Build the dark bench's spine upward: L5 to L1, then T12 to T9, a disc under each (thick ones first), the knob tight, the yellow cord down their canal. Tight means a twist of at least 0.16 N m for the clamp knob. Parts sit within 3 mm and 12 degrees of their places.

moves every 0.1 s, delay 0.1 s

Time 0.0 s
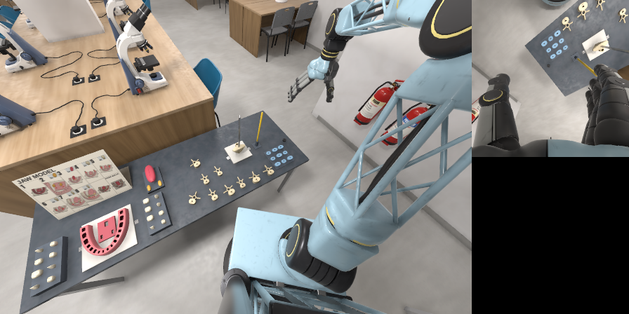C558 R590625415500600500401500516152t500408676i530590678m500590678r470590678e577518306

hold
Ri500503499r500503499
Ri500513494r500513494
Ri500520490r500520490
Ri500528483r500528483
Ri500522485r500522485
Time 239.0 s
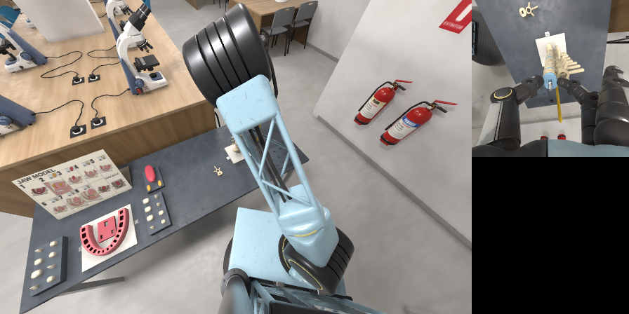C558 R505664419500600499475501597023t500476675i530607671m500522677r470599675e498540318

hold
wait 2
R500500500t500506498i500501500m500490497
R500501500t500501500m500499500
Rt500499500m500501500
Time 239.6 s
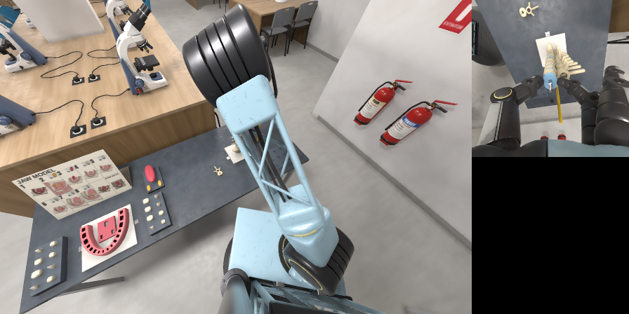C558 R505665419500600499475501597025t500475675i530606671m500523678r470599675e498540318

Ri500500501
Rt500499500i500500501m500500499
Rt500499500i500499501m500500499
Rt500494500i500502499m500504500r500502499
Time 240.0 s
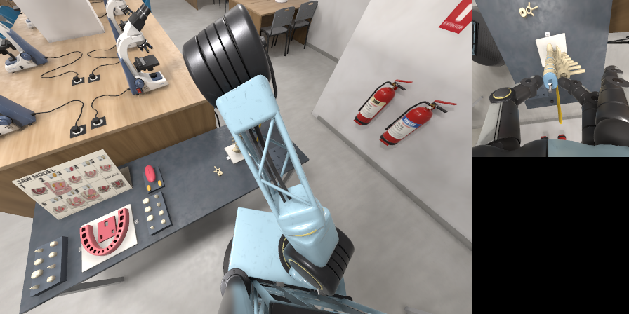C558 R505665419500600499475501597028t500474676i530605672m500525677r470599675e498540318

Rt500489500i500510493m500510501r500513492
Rt500489500m500510501r500515491
Rt500493500i500514489r500514491
Ri500510492r500511491
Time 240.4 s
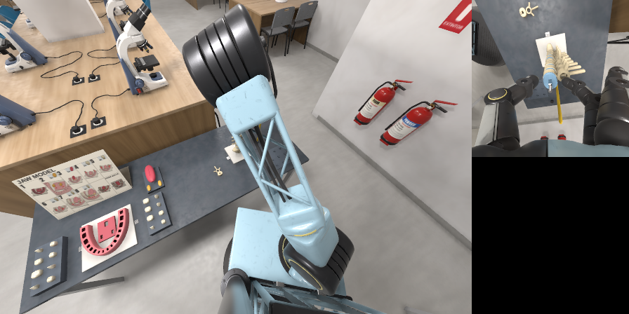C558 R505665419500600499475501597047t500464676i530614666m500534678r470614666e498540318

R500498500i500509493
R501494500r500505496
R499489499i500504496
R493485496500496500500i500503497
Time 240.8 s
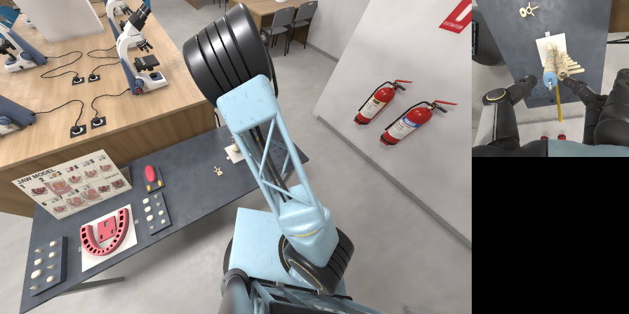C558 R505662418499600499475501597049t500463676i530623658m500535678r470619662e498539317

R487484493501490500500r500505496
R482492489501485500500r500505495
R479503485500482500500r500504496e496495489
R479511483500481500500r500504496
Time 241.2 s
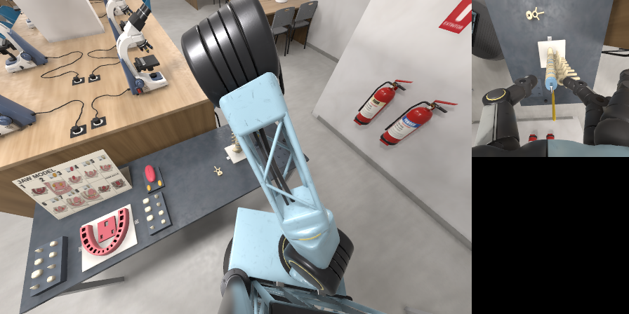C558 R498659414499600500456500590049t500463676i530624657m500535678r470621660e498535312

R482516481500481500500r500503497
R487520481500481500500
R489523481501481500500
R490526481501481500500r500503497
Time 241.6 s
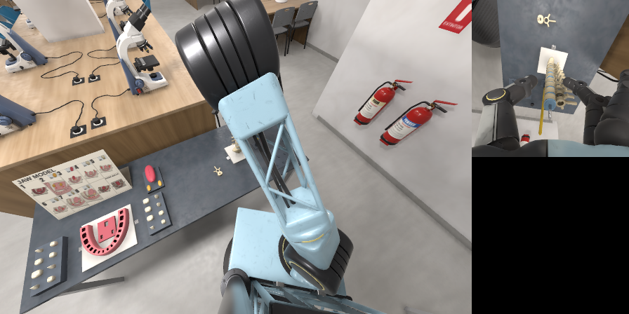C558 R491668406500600500432500573049t500463676i530624657m500535678r470620661e498534310

R492528481500481500500
R493532484500481501500r500503497
R493534485500481501500r500503497e498506508
R493534484501481501500r500503497e496507508
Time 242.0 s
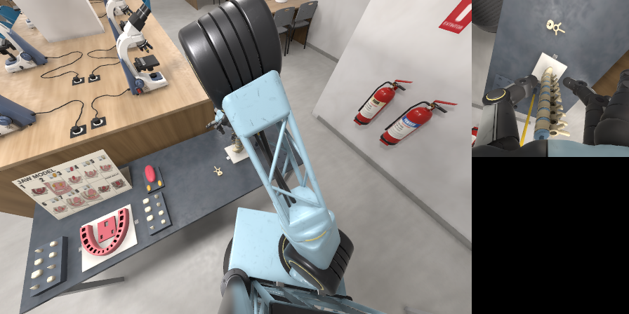C558 R488683398499600500412499547049t500463676i530624657m500535678r470617663e498536312

R492534484501481500500r500503497
R491534486500481500500
R491535487500481501500r500505496
R491534487500481501500
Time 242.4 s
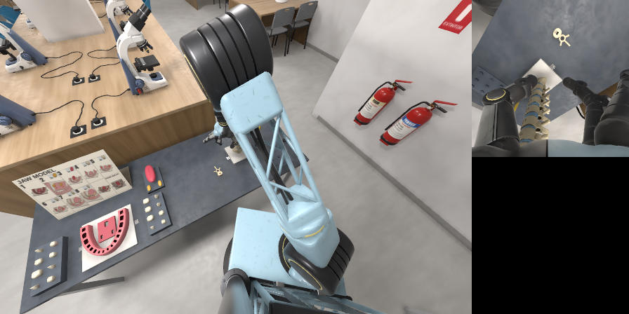C558 R484699392499600500402499520049t500463676i530624657m500535678r470617664e497540318

R492533486500481501500
R491532486500481501500r500505496
R492531486500481501500r500504496e498513514
R491530487500481501500
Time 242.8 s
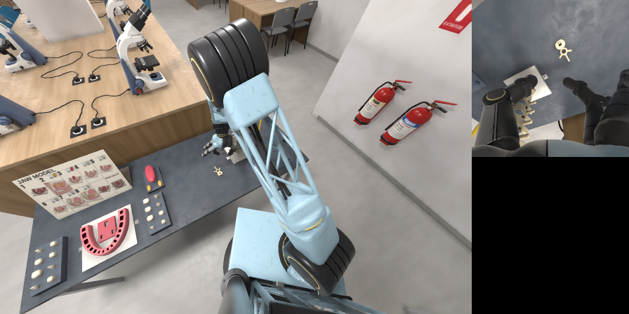C558 R480713386498600500400498490049t500463676i530624657m500535678r470621660e496545325

R490530488500481501500r500504496
R490530489501481501500
R490529487500481501500
R490529486500481501500
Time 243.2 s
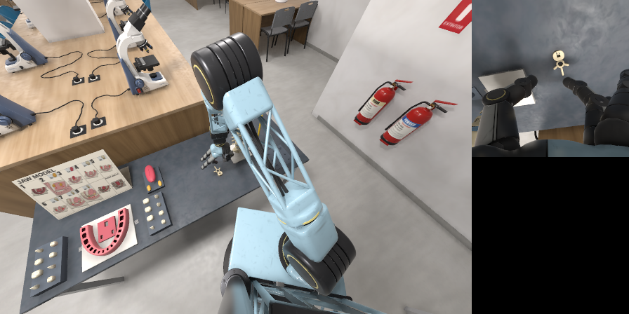C558 R476724381498600499406497466049t500463676i530624657m500535678r470621660e496553332

R492528486500482501500
R494524487500485500500
R494519490500488501500
R496514493500492501500
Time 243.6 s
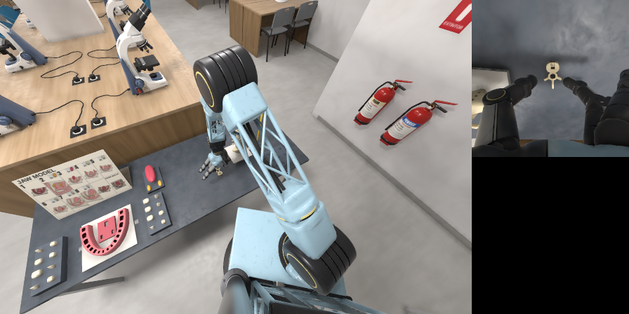C558 R473735376497600498417497444049t500463676i530624657m500535678r470621660e495559337

R499510496500496500500
hold
hold
hold
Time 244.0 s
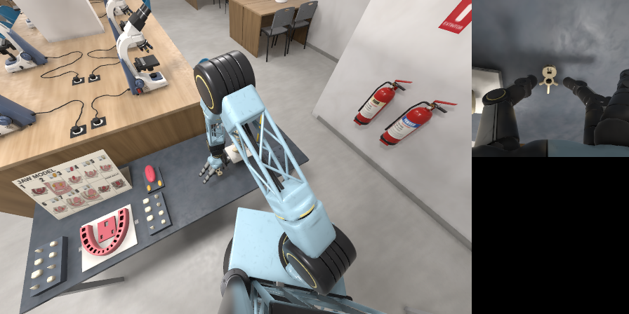C558 R472738375498600498419497441049t500463676i530624657m500535678r470621660e494561338

hold
R500500500
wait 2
R500508500
R500517500
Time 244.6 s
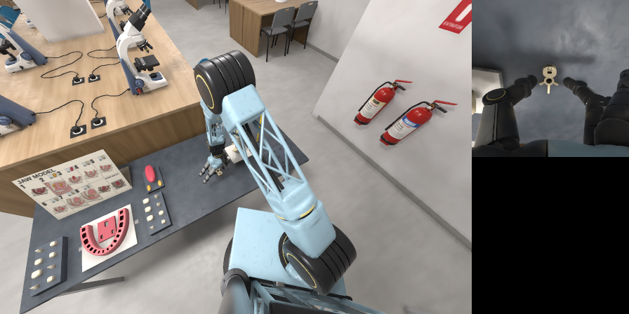C558 R472739375498600498419497442049t500463676i530625657m500535678r470621660e493562339

R500521500r500505496
R499520500
R499515500r500503497e497512506
R500509500e498508504
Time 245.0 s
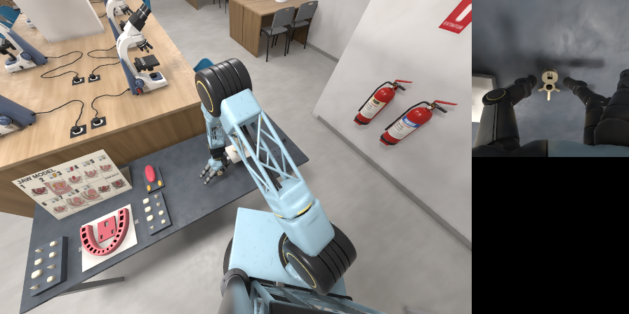C558 R472747375498600498419497442049t500463676i530625657m500535678r470625657e492569342

R501503500e500503502
R501501500500500501500e501500501
hold
hold
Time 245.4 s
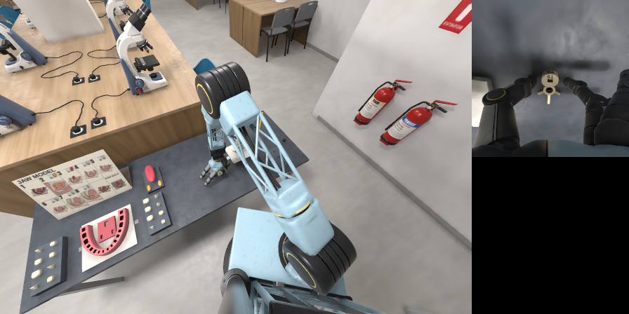C558 R472748375497600498419496442049t500463676i530625657m500535678r470625657e492570343

hold
R501499499t500503500m500497500
Rt500507500m500493500
Rt500510500m500490500
Rt500511500m500489500
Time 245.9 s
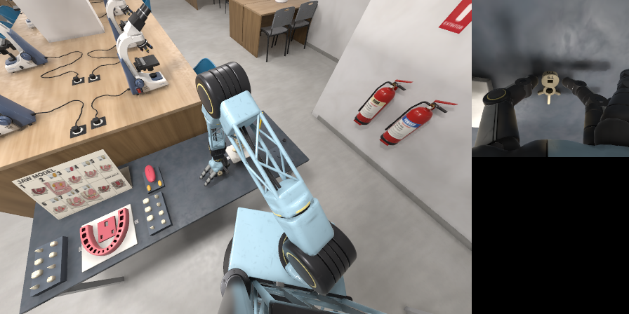C558 R472748375497600498419496442041t500466676i530625657m500531678r470625657e492570343

Rt500502499m500497499r500499501
Rt500506498i500496504m500491497r500495504
R501497500t500510497i500493506m500483494r500493506
R500492500t500513496i500493506m500480493r500493506
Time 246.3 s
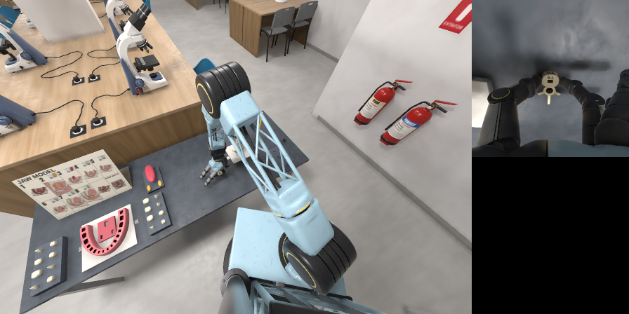C558 R472748375497600498419496441030t500472675i530623658m500525677r470622659e492569343

R500483500i500492506r500492506
R499477500t500513496i500492506r500492506
R500474500i500492506r500492506
R500475500i500492505r500492505
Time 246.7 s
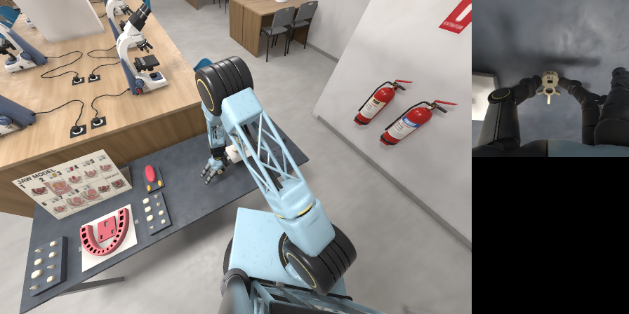C558 R472739375497600498419496442028t500473675i530612667m500524677r470612667e494562339

R501481500i500492505r500492505
R501489500i500492505r500492505
R501495500i500492504r500492505
R500498500
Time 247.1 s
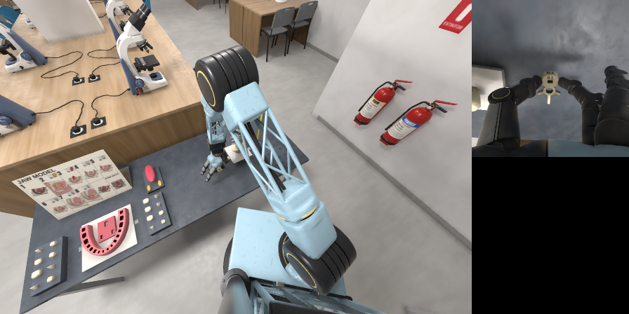C558 R472733375497600498419496441028t500473675i530604672m500524677r470604672e495558336

hold
Ri500495502
hold
hold
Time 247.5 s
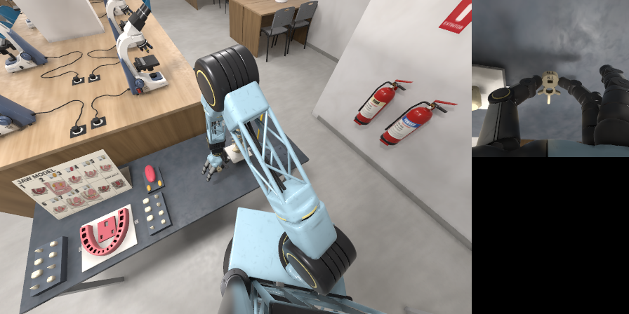C558 R472733375497600498419496441028t500473675i530597675m500524677r470599675e495558336

R503490503
R507480506501501500500
R510469508501502500500
R511462510500502500500e514474484
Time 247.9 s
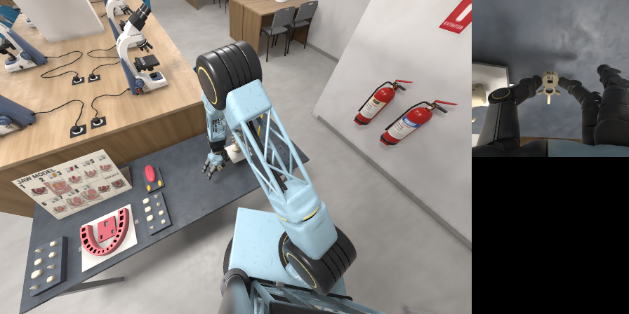C558 R475726377497600499418497443028t500473675i530595676m500524677r470599675e498552333

R512458513500502501500e516472482
R513456514501502501500e518473482
R514454515501503500500
R515452516
